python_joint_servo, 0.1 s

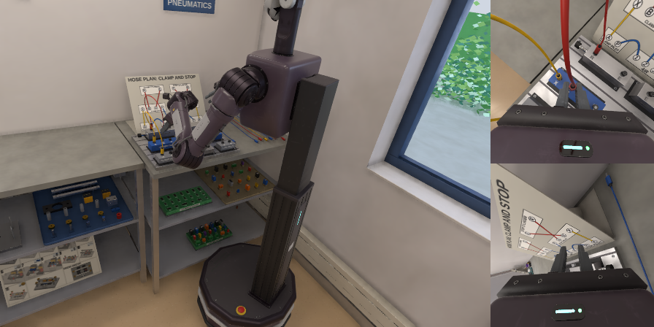R joints 10 28 13 98 -64 -33 -63, 602 -292 1007, 71 34 -62, -43 -49 -76, 22. L joints 22 18 -34 105 -49 -89 98, 538 100 961, 55 15 -82, 25 -97 0, 12. Torso joints 815. Base. Camera -458 1032 1612, 43 -75 -51, -82 -56 14
right.servo_j([0.172, 0.491, 0.219, 1.709, -1.114, -0.568, -1.099])
right.gripper.move(0.022)
left.servo_j([0.379, 0.320, -0.591, 1.828, -0.859, -1.548, 1.713])
left.gripper.move(0.012)
torso.move(0.815)
base.move(0.000, 0.000, 0.000)

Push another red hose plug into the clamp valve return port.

right.servo_j([0.110, 0.547, 0.243, 1.702, -1.037, -0.549, -1.275])
left.servo_j([0.407, 0.349, -0.640, 1.798, -0.834, -1.514, 1.741])
left.gripper.move(0.000)
